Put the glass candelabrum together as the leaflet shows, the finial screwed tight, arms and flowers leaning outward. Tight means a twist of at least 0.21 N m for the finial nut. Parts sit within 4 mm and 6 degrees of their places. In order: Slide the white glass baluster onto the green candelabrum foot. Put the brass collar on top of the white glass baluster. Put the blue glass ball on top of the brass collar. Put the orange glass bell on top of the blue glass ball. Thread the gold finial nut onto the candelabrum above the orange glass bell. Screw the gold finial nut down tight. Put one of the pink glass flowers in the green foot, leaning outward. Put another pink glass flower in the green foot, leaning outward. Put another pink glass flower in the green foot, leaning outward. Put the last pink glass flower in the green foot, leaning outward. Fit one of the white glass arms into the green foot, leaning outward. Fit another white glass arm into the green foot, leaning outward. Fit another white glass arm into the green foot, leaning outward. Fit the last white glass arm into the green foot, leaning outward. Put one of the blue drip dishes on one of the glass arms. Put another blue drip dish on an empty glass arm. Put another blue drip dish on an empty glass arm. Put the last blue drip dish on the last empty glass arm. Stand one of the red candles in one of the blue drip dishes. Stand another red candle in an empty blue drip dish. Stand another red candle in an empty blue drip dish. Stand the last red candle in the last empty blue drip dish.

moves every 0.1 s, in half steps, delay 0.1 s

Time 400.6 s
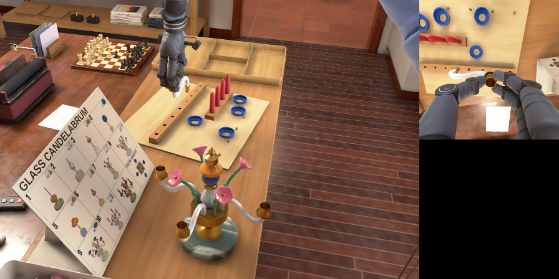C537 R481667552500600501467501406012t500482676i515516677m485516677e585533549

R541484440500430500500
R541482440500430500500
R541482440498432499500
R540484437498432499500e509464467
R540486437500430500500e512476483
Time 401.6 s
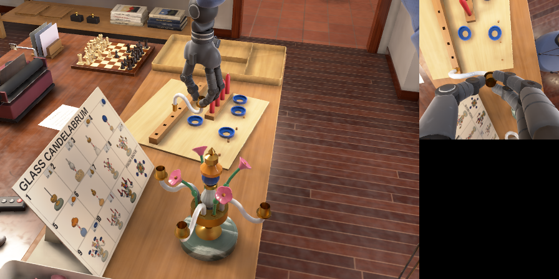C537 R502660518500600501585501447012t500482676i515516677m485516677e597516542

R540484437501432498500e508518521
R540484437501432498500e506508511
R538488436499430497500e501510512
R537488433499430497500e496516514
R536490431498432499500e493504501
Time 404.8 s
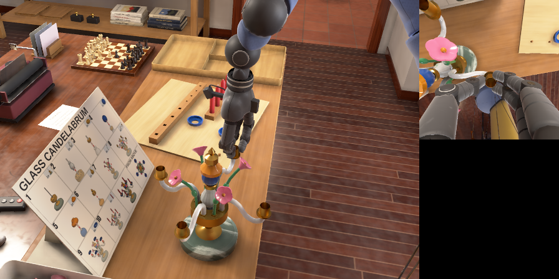C537 R522663463500600502544498590012t500482676i515516677m485516677e582518534

R503506499t500512496m500491497
R503496499
R502492496i500488496m500489496
hold
hold
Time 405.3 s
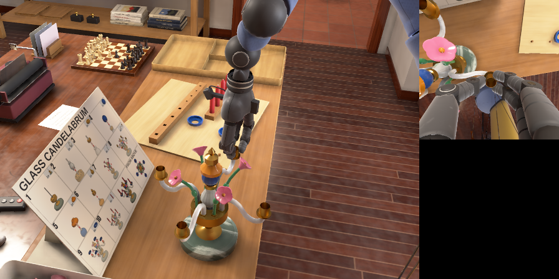C537 R523663463500600502544498590012t500483676i515517677m485517677e582518534

hold
hold
hold
R503500499
R500504500498500499500
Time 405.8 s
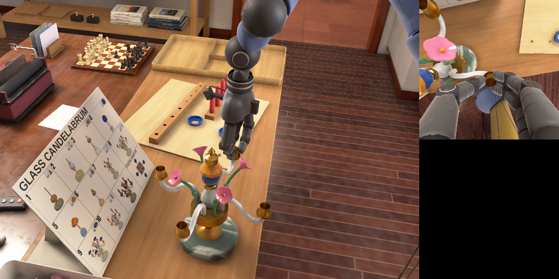C537 R523663463500600502544498590012t500482677i515516677m485516677e582519534

R502506501
R502508501
R503508499
R503506499
R503506499
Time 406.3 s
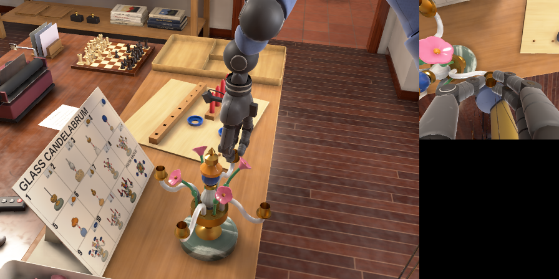C537 R522666463500600501544499590012t500482677i515516677m485516677e580520535

R503506499
hold
hold
R503498497
hold
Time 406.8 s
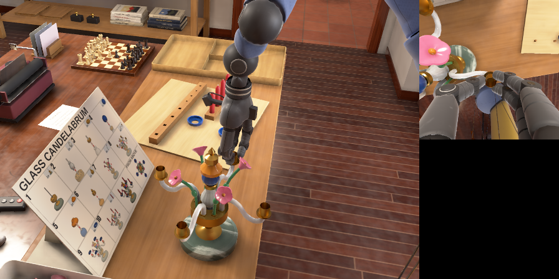C537 R522668463500600501544499590012t500482677i515516677m485516677e579521535

R503496499
hold
R503498499t500510496i500492497m500493497
Rt500504499i500497499m500497499
Rt500499500i500501500m500501500
Rt500498500i500502500m500502500
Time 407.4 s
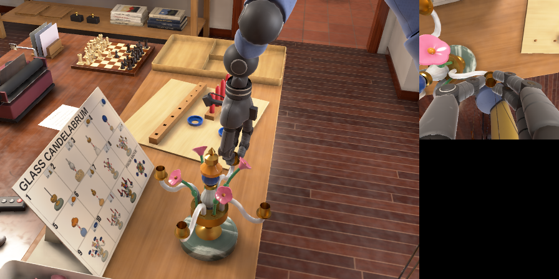C537 R522668463500600501544499590013t500482677i515517678m485517677e579521535

Rt500497500i500503500m500503500
Rt500497500
hold
hold
hold
R503478499t500497500i500502500m500503500
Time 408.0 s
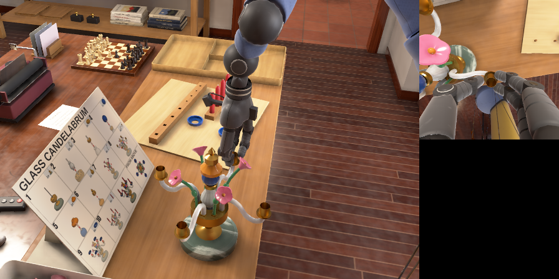C537 R522668463500600501544499590021t500478677i515521678m485520678e579521535

R504462502500504500500t500489499i500511500m500512500
R504454515500516500500t500481499i500520500m500520500
R503458537500530500500t500483499i500518500
R502482572499546502500t500489500m500511500
R505510604500558500500e551536567
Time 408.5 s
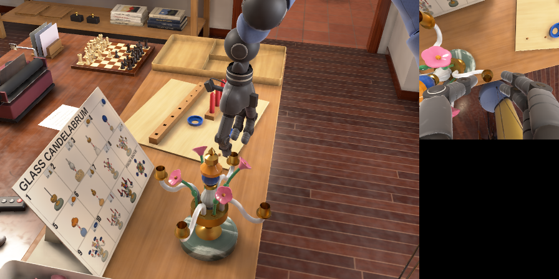C537 R522660467500600501555499584053t500461676i515537678m485537678e587519539

R506530615500560500500e548540564
R506538617500558500500e545540556
R504542616502556501500e539538549
R504546616503554499500e534534542
R506548615503552499500e530530536
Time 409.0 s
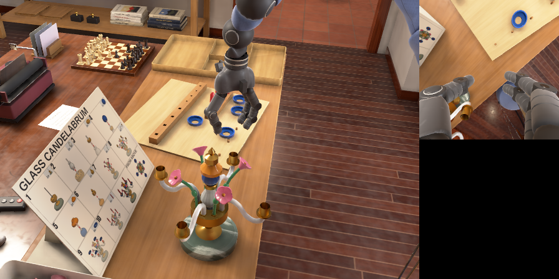C537 R523668498500600499591500542062t500457676i515541678m485541678e602530556

R506550615504552502500e530528531
R506550613504550502500e523528526
R505550608502548501500e516528523
R503548594502542501500
R503546579502536501500
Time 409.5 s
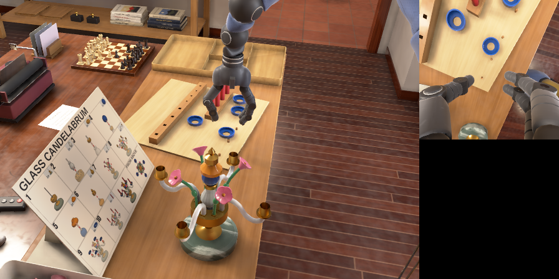C537 R523682529500600499600500494062t500457677i515541678m485541678e610537565

R504542559502528501500
R505536542504520502500
R502528525504512502500
R502518510
R504508502
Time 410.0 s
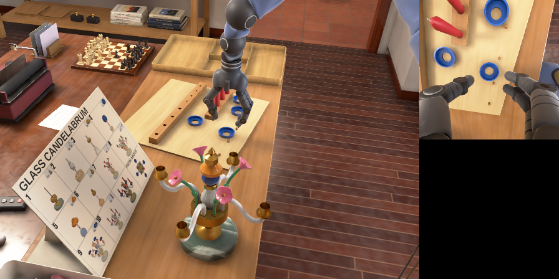C537 R523694544500600500596500471062t500457677i515541678m485541678e610543569

hold
hold
hold
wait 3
R500498500
hold
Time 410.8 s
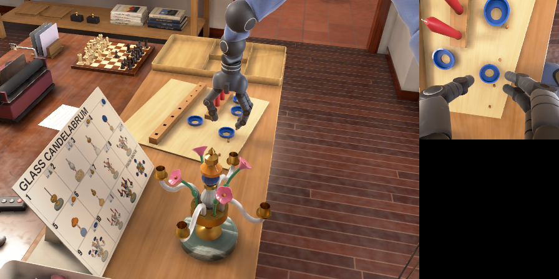C537 R523695545500600500596500471062t500457677i515541678m485541678e610544569

hold
R503496499
hold
R503498499
R505512498
R507528499
R505536498
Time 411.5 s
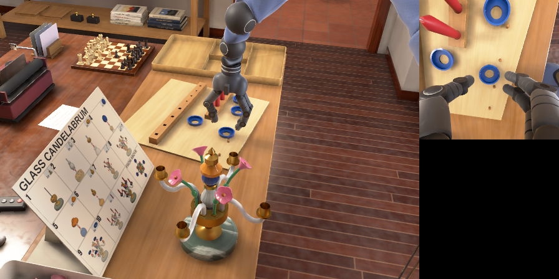C537 R523698545500600500596500471062t500457677i515541678m485541678e609545569

R503536499
R503528499500502500500
R503518499
R503508499
hold
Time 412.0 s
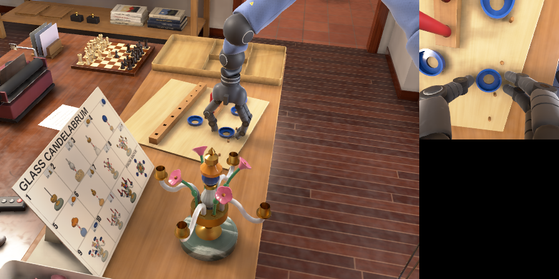C537 R524706545500600500595500470062t500457677i515541678m485541678e606550571

hold
Rt500504500i500496500m500496500
Rt500505500i500495500
Rt500505500m500495500
Rt500505500i500495500m500495500
Rt500505500i500495500
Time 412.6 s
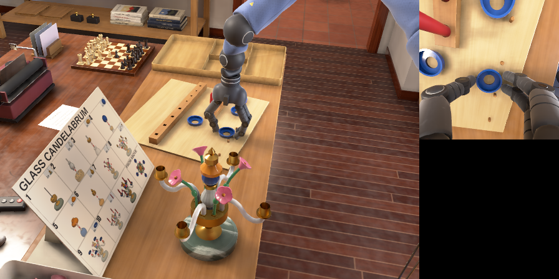C537 R524706545500600500595500470053t500462677i515537678m485537678e605550571

Rt500505500i500495500m500495500
Rt500501500i500500501m500500501
Rt500504499i500498500m500498500
Rt500508498i500495499m500495499
Rt500510497i500492498m500492498
hold
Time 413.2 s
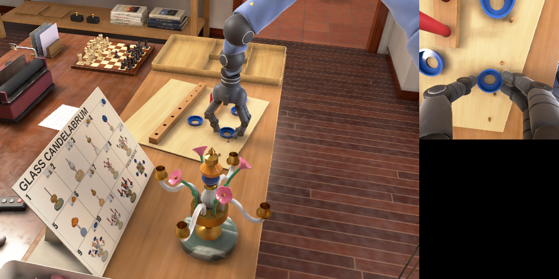C537 R524706545500600500595500470048t500465676i515535678m485535678e605550571

Rt500510498i500491498m500491498
hold
hold
R503480499
R501462498
R499444493
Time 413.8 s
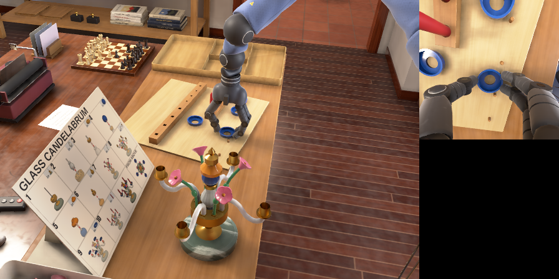C537 R524705545500600500595500470047t500465676i515534678m485534678e606549571

R493432486500498500500
R477420469
R461414451
R445420433
R436430420501498498500
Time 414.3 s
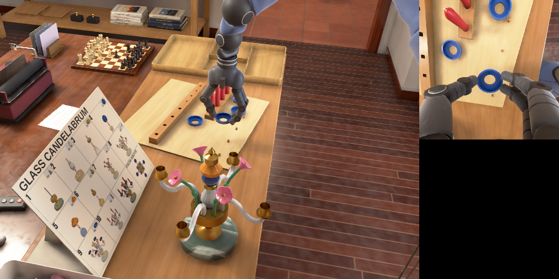C537 R518686538500600500596501471047t500465677i515534678m485534678e608542567

R432444414
R430452413
R436458414e426522479
R445460418e433520478
R452460418497498501500
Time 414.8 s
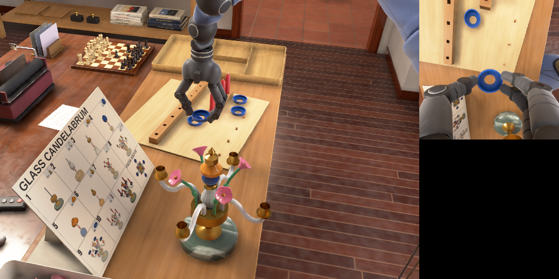C537 R500671515501600501596500471047t500465677i515534678m485534678e591543561

R453458415
R457456407500498500500
R459454398
R464452391
R472450388
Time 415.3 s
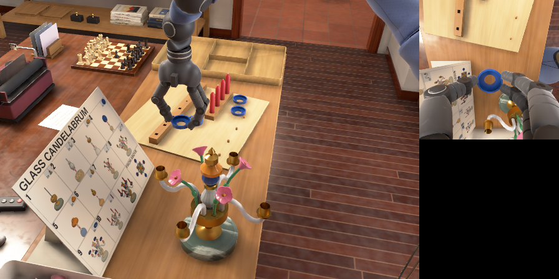C537 R486660490501600502596499473047t500465677i515534678m485534678e574537545

R482448386497498501500
R490448383e460476438
R497450382499498502500e464480439
R505452383
R514450383
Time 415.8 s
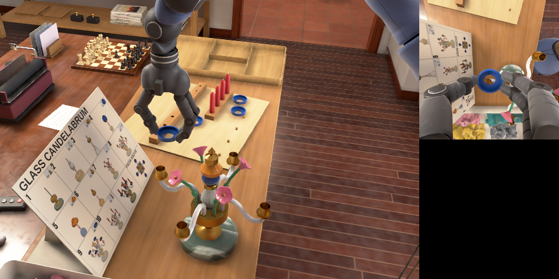C537 R481648458501600502597500474047t500465677i515534678m485534678e562527525

R521450382498498499500
R527456383e471492449
R530466382e462508458
R532488387e465502447
R531522395498498499500e461506440
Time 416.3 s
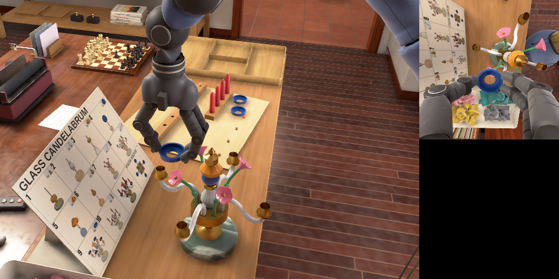C537 R487636425501600502597500475047t500465677i515534678m485534678e556521506

R526554411e451528453
R516572441e439560483
R509578471e445564499
R505568489e462546502
R507552494e475532502
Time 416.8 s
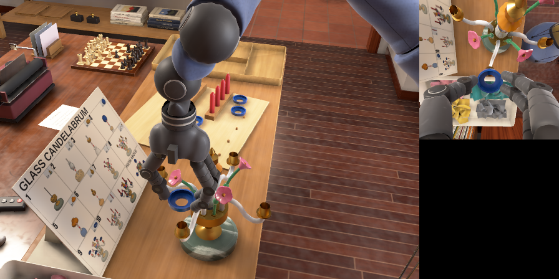C537 R492652404501600502597499476047t500465677i515534678m485534678e543528495

R506534496e484524501
R503520497
R501508498
R502500501
hold
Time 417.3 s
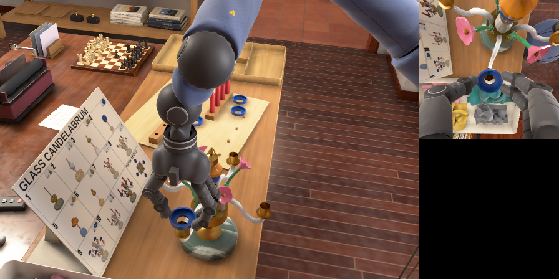C537 R493661403501600501597499476047t500465677i515534678m485534678e539533494

hold
hold
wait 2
R503498499
R501502498
R501506498
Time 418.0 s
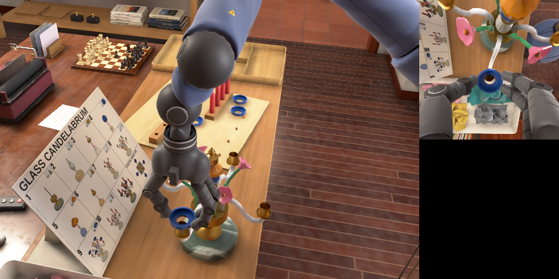C537 R493661404501600501597499476047t500465677i515534678m485534678e539533494

R500508500
R502508501
R503508499
R503508499
R503508499
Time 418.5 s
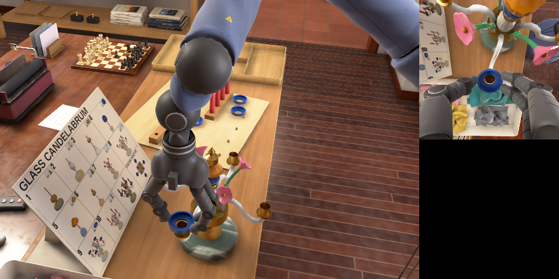C537 R492664404501600501597499476047t500465677i515534678m485534678e538534494

R503508499
R503508499
R503506499
R504506500
R504508500
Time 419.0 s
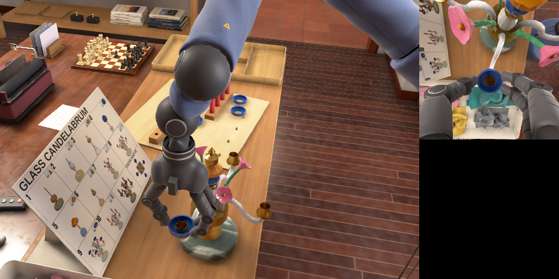C537 R492667404501600501597499476047t500465677i515534678m485534678e537536493

R503508499
R503506499
hold
hold
hold
Rt500507499i500495499m500494499
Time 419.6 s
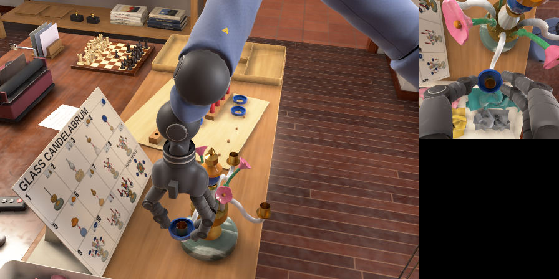C537 R492670404501600501597499476047t500465677i515534678m485534678e536537493

Rt500502500i500498500m500498500
Rt500499500i500501500m500501500
Rt500498500i500502500m500502500
Rt500497500i500504500m500504500
Ri500503500
Rm500502500
hold
R503494499t500496500i500504500m500503500
R503480499
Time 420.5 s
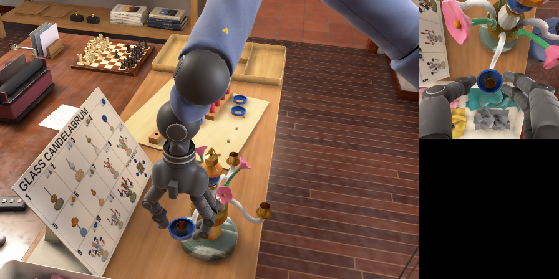C537 R492670404501600501597499476055t500461677i515538678m485538678e536537493

R503460499500502500500m500503500
R503434499500506500500e516480508
R504412502500510500500e524472511
R502392510502516501500e533464515
R498380523502520501500
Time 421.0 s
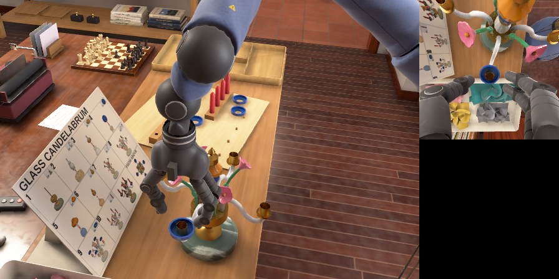C537 R492656404501600501596499472061t500458677i515541678m485541678e541531496

R494384546500526500500
R491402573500528500500
R485446601501528498500e534504564
R479490618503526499500e532510565
R479524622503524499500e531512563
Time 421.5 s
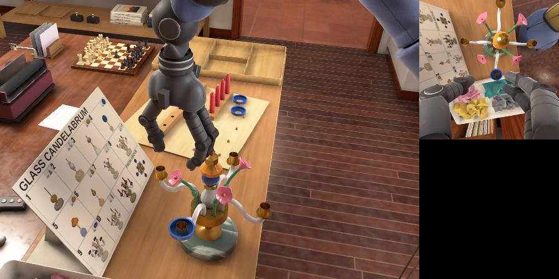C537 R490630417500600500588500452061t500458677i515541678m485541678e554524509

R482540620502520501500e533510557
R487548619504518502500e531514556
R489548620504518502500e524532564
R493550620502518501500e527524556
R495552621502518501500e530520554
